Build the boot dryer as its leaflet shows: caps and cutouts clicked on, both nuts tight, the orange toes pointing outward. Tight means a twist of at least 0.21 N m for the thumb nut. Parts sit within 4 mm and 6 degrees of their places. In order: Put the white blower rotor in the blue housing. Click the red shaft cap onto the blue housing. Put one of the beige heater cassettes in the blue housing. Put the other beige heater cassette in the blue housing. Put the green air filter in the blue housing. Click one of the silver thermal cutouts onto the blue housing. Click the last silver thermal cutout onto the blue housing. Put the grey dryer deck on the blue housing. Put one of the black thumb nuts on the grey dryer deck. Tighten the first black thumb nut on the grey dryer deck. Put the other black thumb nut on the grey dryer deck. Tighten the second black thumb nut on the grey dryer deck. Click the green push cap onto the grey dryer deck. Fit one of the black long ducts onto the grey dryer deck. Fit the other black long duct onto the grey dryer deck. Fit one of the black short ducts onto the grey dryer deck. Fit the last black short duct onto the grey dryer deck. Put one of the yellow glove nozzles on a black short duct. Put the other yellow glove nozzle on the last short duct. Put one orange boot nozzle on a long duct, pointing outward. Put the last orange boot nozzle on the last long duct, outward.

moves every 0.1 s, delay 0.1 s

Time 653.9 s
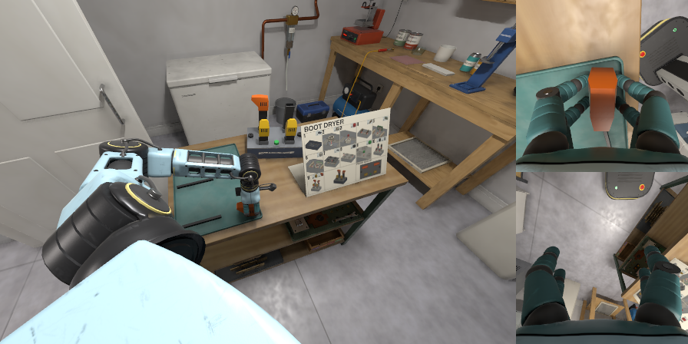C549 R604571244497600500425498567112t519434631i519566631m481566631r481434631e594506169 L493655342499600500510500401030t519524631i519478631m481477630r481523631e424576323 E542548

L499472500500496500500
L496469502500491500500
L494472504500485500500
L491478506500480500500
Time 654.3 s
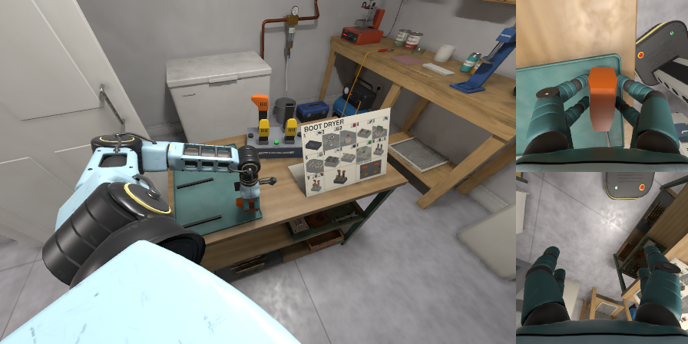C549 R604571244497600500425498567112t519434631i519566631m481566631r481434631e594506169 L493647342500600500516500401030t519524631i519478631m481477630r481523631e422573323 E542548

L491482507500476500500
L490485508500475500500
L490485508500474500500
L490485508500475500500
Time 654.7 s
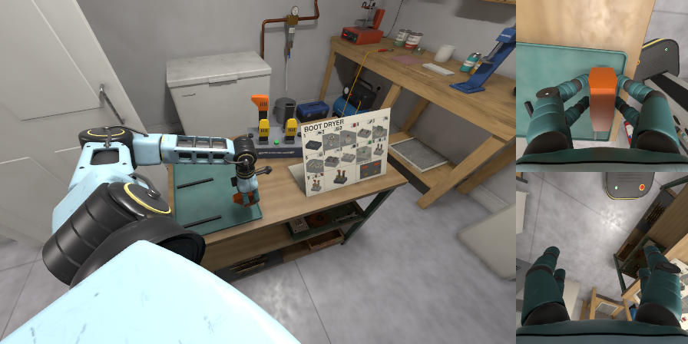C549 R604571244497600500425498567112t519434631i519566631m481566631r481434631e594506169 L490641344500600500539500408030t519524631i519478631m481477630r481523631e420568323 E542548

L490485507500475500500
L489485507500475500500
L489485507500474500500
L489485508500474501500
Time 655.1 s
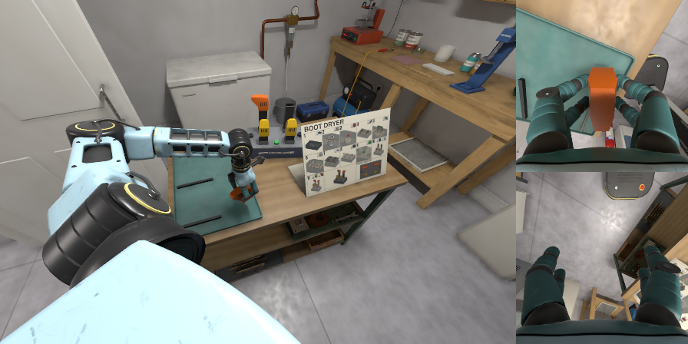C549 R604571244497600500425498567112t519434631i519566631m481566631r481434631e594506169 L487637347500600500563500422030t519524631i519478631m481477630r481523631e418564322 E542548

L490485508500474501500
L490486508500475500500
L490486508500474500500
L489486508500474500500
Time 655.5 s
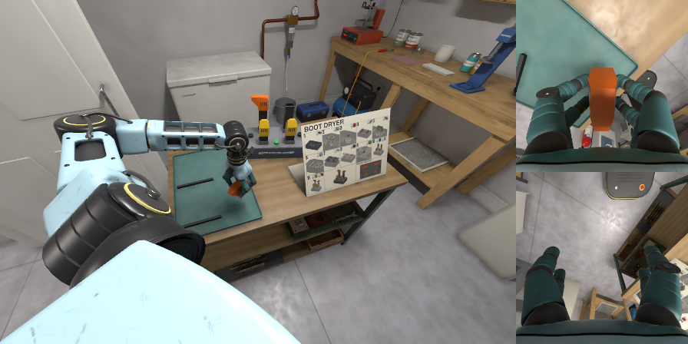C549 R604571244497600500425498567112t519434631i519566631m481566631r481434631e594506169 L484633349500600500582500443030t519524631i519478631m481477630r481523631e416560322 E542548

L489486508500474500500
L490486508500474500500
L490485507501475500500
L491485507500475500500
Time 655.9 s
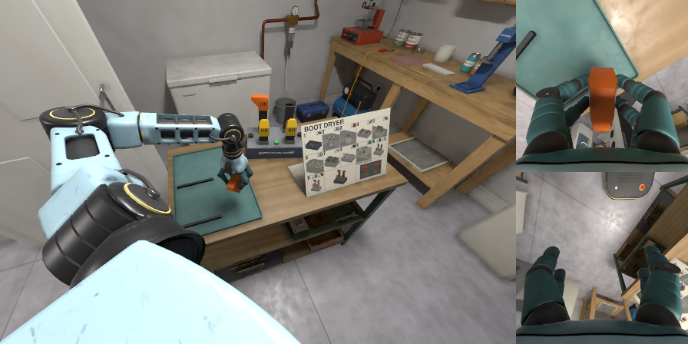C549 R604571244497600500425498567112t519434631i519566631m481566631r481434631e594506169 L481628352500600499595500468030t519524631i519478631m481477630r481523631e414555321 E542548

L490484506500475501500
L490484506500474501500
L489484507500474501500
L489485507500474500500
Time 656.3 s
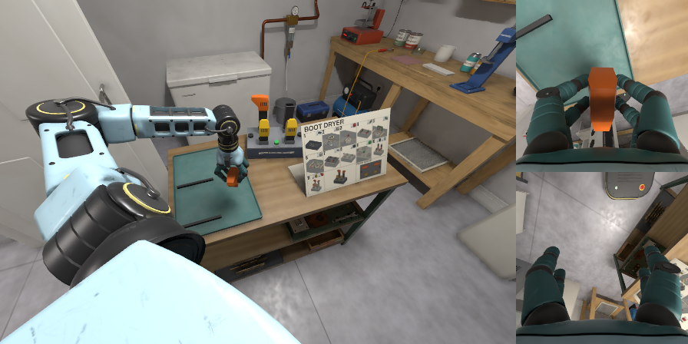C549 R604571244497600500425498567112t519434631i519566631m481566631r481434631e594506169 L478624354500600500600500495030t519524631i519478631m481477630r481523631e413552320 E542548

L489485508500475500500
L490485508500475500500
L490485508500475500500
L489485508500475500500
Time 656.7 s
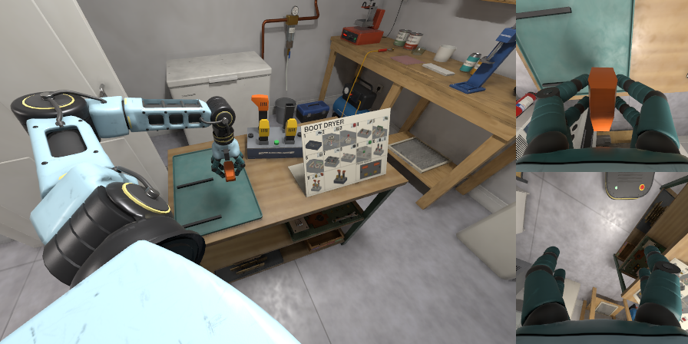C549 R604571244497600500425498567112t519434631i519566631m481566631r481434631e594506169 L475619357500600499597500523030t519524631i519478631m481477630r481523631e412548319 E542548

L489485507500474500500
L489485507500474500500
L490485507500474500500
L490485508500475500500
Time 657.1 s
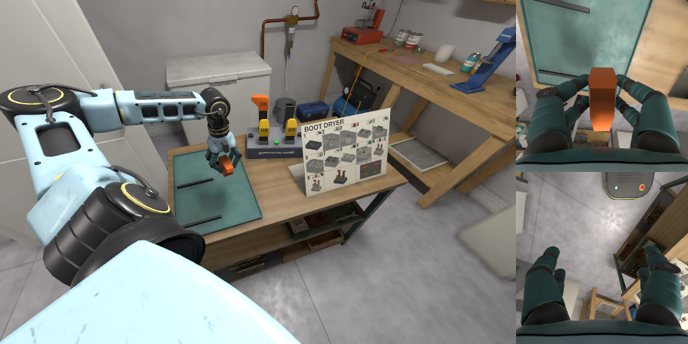C549 R604571244497600500425498567112t519434631i519566631m481566631r481434631e594506169 L472615360500600499587500549030t519524631i519478631m481477630r481523631e411545317 E542548

L490485508500475501500
L490485507500475501500
L490485507501475501500
L490485507501474500500
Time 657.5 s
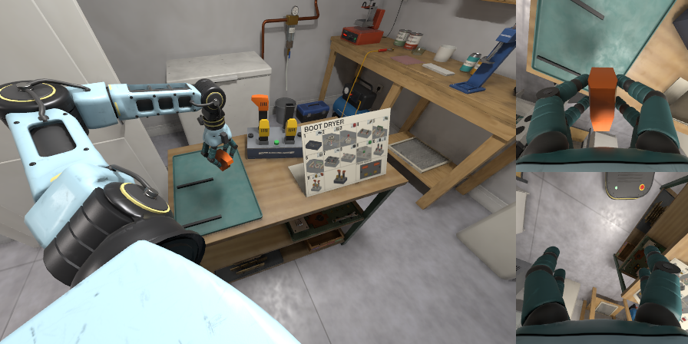C549 R604571244497600500425498567112t519434631i519566631m481566631r481434631e594506169 L469610363500600499571501571030t519524631i519478631m481477630r481523631e410543316 E542548

L490486507501474500500
L490486507500474500500
L490486507500475500500
L490485507500475500500
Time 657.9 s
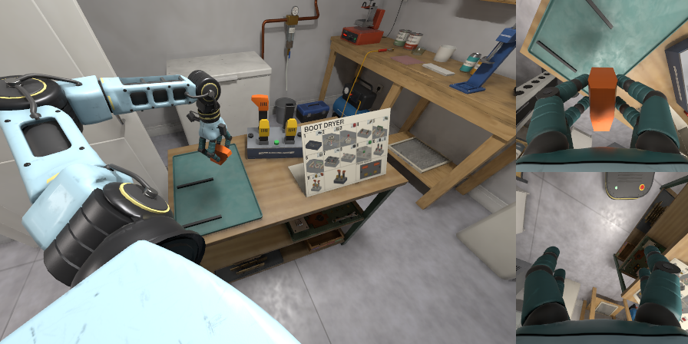C549 R604570244497600500425498567112t519434631i519566631m481566631r481434631e594506169 L466606366500600500548500588030t519524631i519478631m481477630r481523631e410540315 E542548

L490485507500475500500
L490485507500475500500
L490485507500474500500
L490485508500475500500
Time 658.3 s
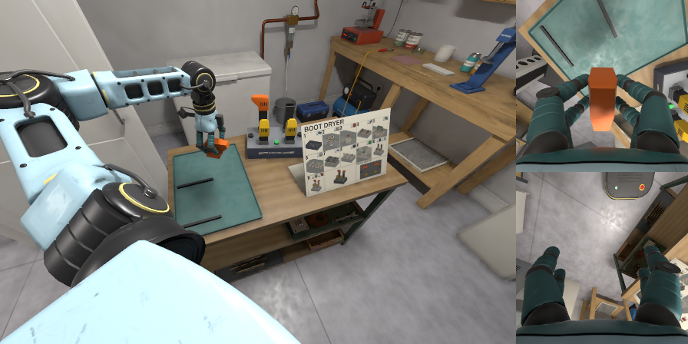C549 R604571244497600500425498567112t519434631i519566631m481566631r481434631e594506169 L463602369500600500523500597030t519524631i519478631m481477630r481523631e410539314 E542548

L491487507500479500500i500514496r500484495
L493490505500484500500
hold
hold
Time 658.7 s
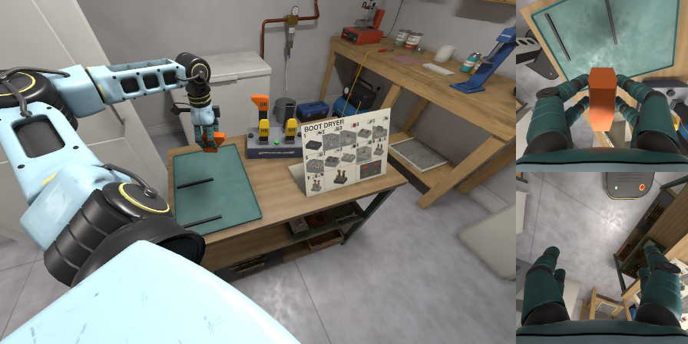C549 R604570244497600500425498567112t519434631i519566631m481566631r481434631e594506169 L461598371501600500500500600030t519524631i519478631m481477630r481523631e410538314 E542548

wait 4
L500499498
L500499497
hold
hold
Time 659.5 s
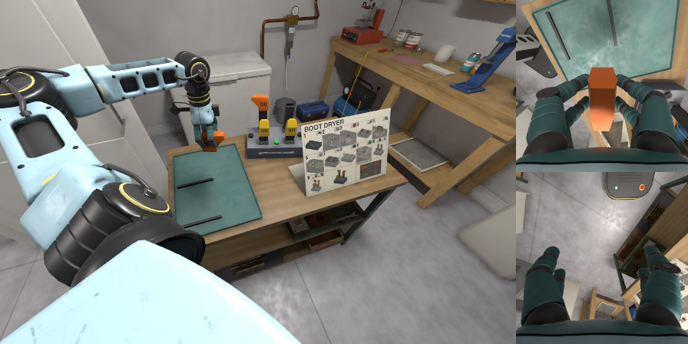C549 R604570244497600500425498567112t519434631i519566631m481566631r481434631e594506169 L461598371500600500498500600030t519524630i519477631m481477630r481523631e409538314 E542548

hold
hold
L500499499 B502500500
B508499500
B518498500
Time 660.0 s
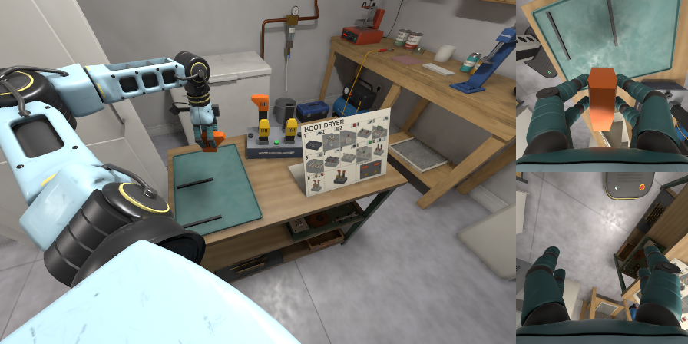C549 R604570244498600500425498567112t519434631i519566631m481566631r481434631e594506169 L461598371500600500498500600030t519524630i519477631m481477630r481523631e410538314 E542548

B528497499
B536497499
B544496499
B550496499
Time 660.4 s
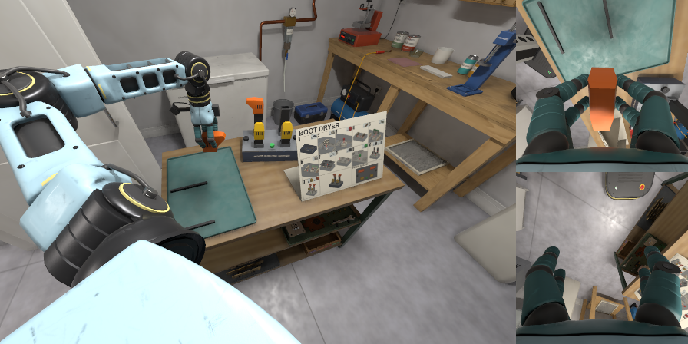C548 R604570244498600500425498567112t519434631i519566631m481566631r481434631e595506170 L461598372501600500498500600030t519524630i519477631m481477630r481523631e410538315 E542548

B555495499
B558495499
B560494499
B560495499
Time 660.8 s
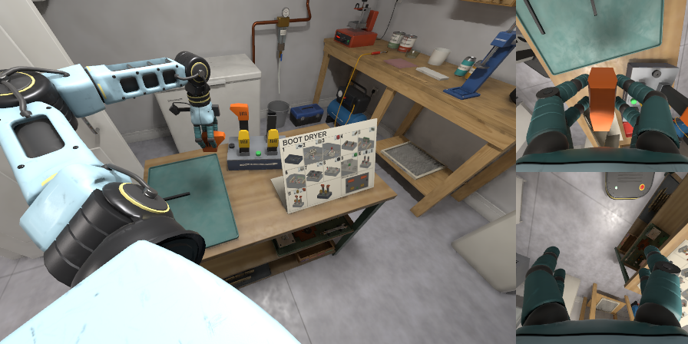C549 R604570244498600500425498567112t519434631i519566631m481566631r481434631e595506169 L461598371500600500498500600030t519524630i519477631m481477630r481523631e410538314 E542548

B558495499
B555495499
B549495499
B543496500
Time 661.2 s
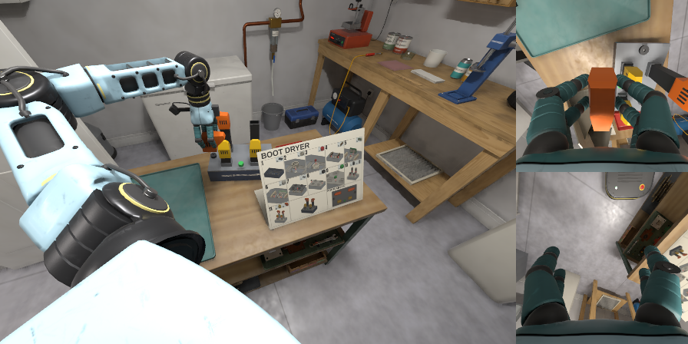C549 R604571244497600500425498566112t519434631i519566631m481566631r481434631e594506168 L460598371500600499498501600030t519524630i519477631m481477630r481523631e409538313 E542548

B535497500
B527498500
B518498499
hold
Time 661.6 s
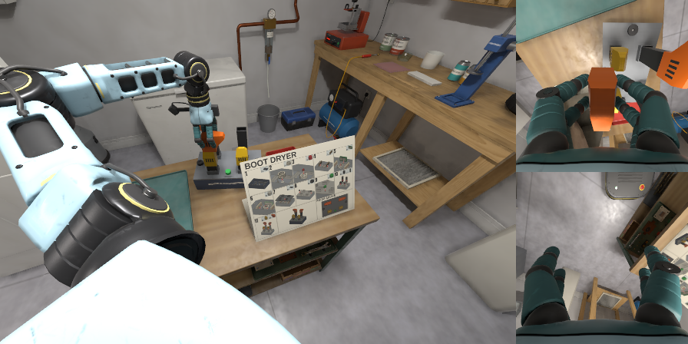C549 R604571244497600500425498566112t519434631i519566631m481566631r481434631e593506167 L460598371500600500498500600030t519524630i519477631m481477630r481523631e408537313 E542548

hold
hold
hold
hold
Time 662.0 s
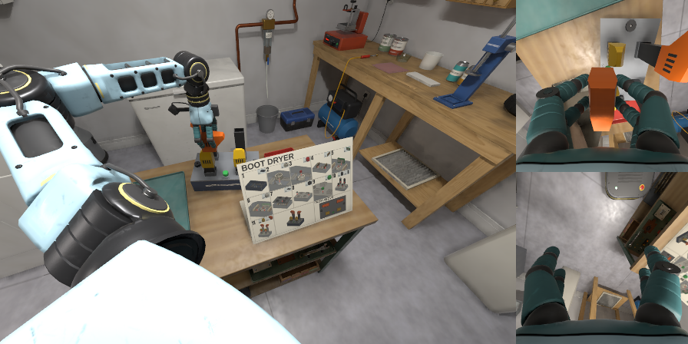C549 R604570244498600500425498567112t519434631i519566631m481566631r481434631e594507168 L460597371500600500498500600030t519524630i519477631m481477630r481523631e409537314 E542548

hold
hold
hold
hold
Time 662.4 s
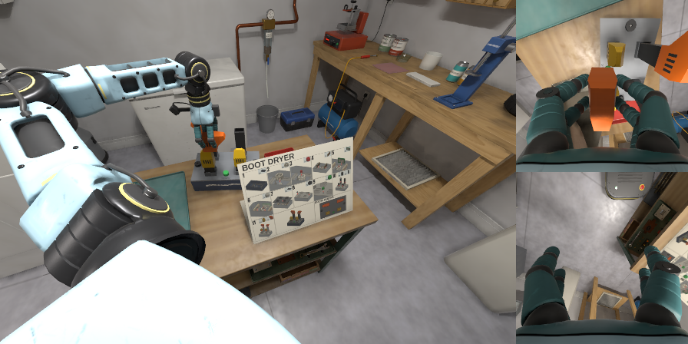C549 R604571244497600500425498567112t519434631i519566631m481566631r481434631e594506168 L461598371500600499498501600030t519524630i519477631m481477630r481523631e409538314 E542548

hold
hold
hold
L505498506
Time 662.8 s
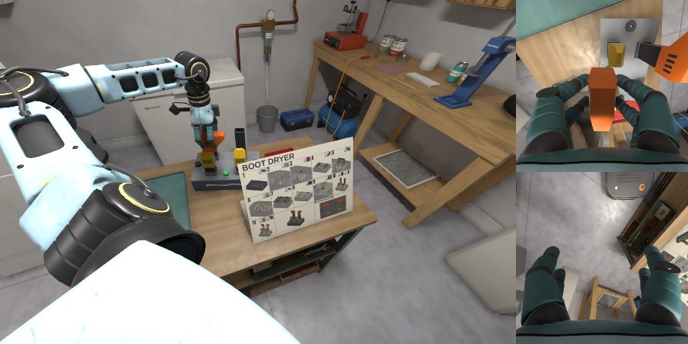C549 R604570244498600500425498567112t519434631i519566631m481566631r481434631e594506169 L461598371500600500498500600030t519524630i519477631m481477630r481523631e410538314 E542548

L511497513
L519496523501500500500
L525497531501499499500
L529498536501498499500
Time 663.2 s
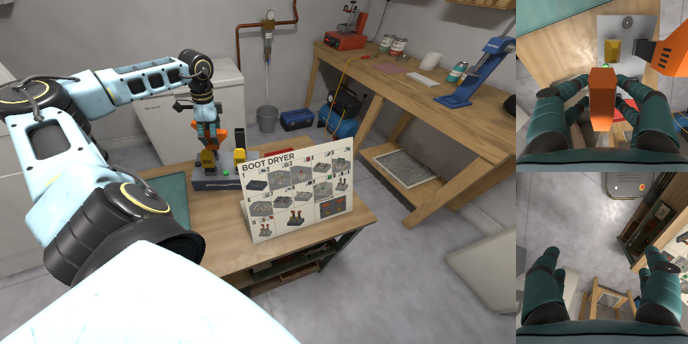C549 R604570244498600500425498567112t519434631i519566631m481566631r481434631e594506169 L463597375500600500499500600030t519524630i519477631m481477630r481523631e412544318 E542548

L532499538r500484494e557559534
L536497538501498500500e560531531
L538496538e559509528
L536498539
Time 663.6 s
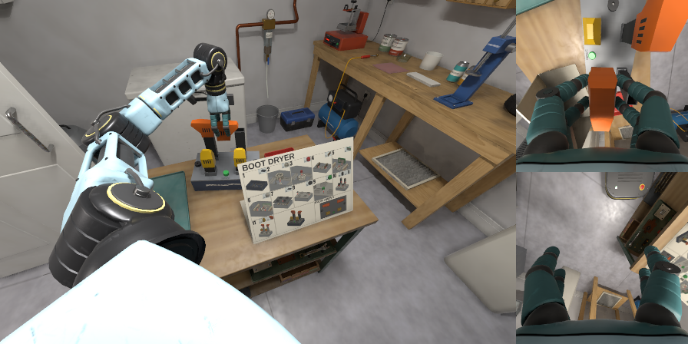C549 R604570244498600500425498567112t519434631i519566631m481566631r481434631e594506168 L472597386502600499496501600030t519523630i519477631m481477630r481523631e427565328 E542548

L531502540
L523505534
L515505526
L508503515
